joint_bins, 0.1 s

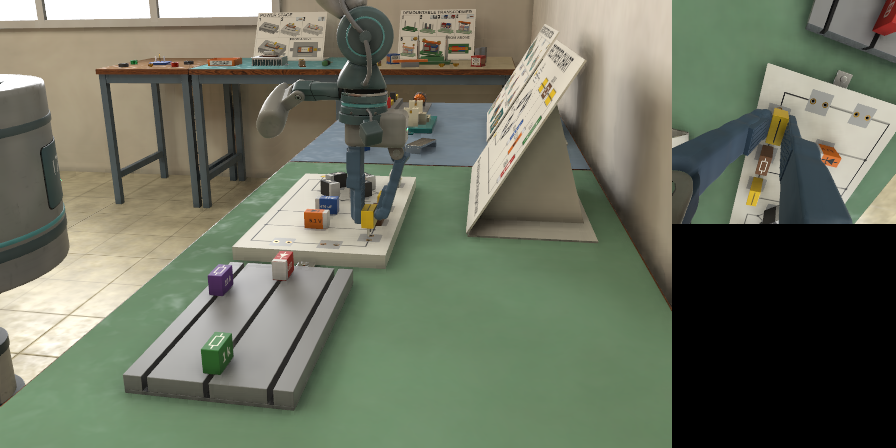R joints 22 58 91 0 32 -79, 580 -216 57, -1 1 -100, -84 53 2, 17. Torso joints 280. Base. Camera 221 -1076 356, 33 89 -32, 94 -35 -2

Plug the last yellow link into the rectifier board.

128 129 127 128 127 128 0 128 128 128 128
